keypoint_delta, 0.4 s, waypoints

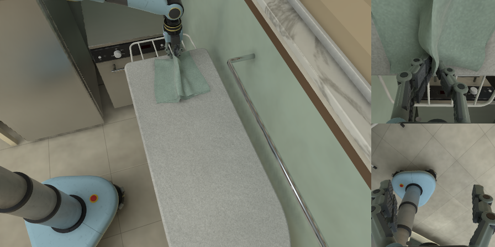R -242 605 -260, 1 100 0, -46 0 -89, 104. L -24 748 733, 1 100 1, -97 1 -26, 4. Camera 1660, 3 88 48, 100 -4 0

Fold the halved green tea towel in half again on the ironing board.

R500500500 L497502513505501502496501499
